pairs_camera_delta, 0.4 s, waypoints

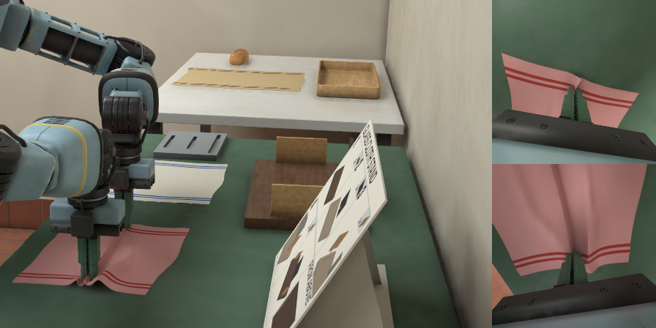R -257 176 1346, -3 96 29, 100 6 -8, 2. L -233 109 1572, -3 96 28, 100 5 -8, 3. Base. Camera 579, 3 -96 -29

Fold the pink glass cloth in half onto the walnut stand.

R: position x=+2 y=-62 z=-18 rotation rx=-0.5 ry=+0.3 rz=+0.1 grip=+2 | L: position x=+1 y=-64 z=-18 rotation rx=-0.1 ry=-0.1 rz=+0.1 grip=+3 | base forward=-1 left=+0 turn_left=+0.0
